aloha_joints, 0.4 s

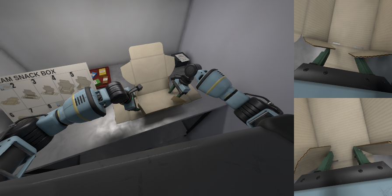R joints 71 41 -49 78 80 -85 -72, 544 -265 18, -4 38 -92, 99 12 0, 64. L joints 82 21 -76 99 50 -71 -12, 511 -11 49, 30 -34 -89, -95 -12 -28, 79. Torso joints 440. Base. Head -11 53. Camera 167 -13 543, 59 -12 -80, -19 -98 0
[1.424, 0.368, -1.318, 1.727, 0.877, -1.245, -0.215, 0.71, 1.239, 0.715, -0.863, 1.362, 1.393, -1.490, -1.257, 0.58, 0.440, 0.000, 0.000, 0.000, -0.192, 0.923]

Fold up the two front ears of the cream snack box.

[1.436, 0.217, -1.322, 1.559, 0.893, -1.248, -0.229, 0.71, 1.236, 0.715, -0.866, 1.359, 1.386, -1.483, -1.261, 0.58, 0.439, 0.000, 0.000, 0.000, -0.192, 0.923]
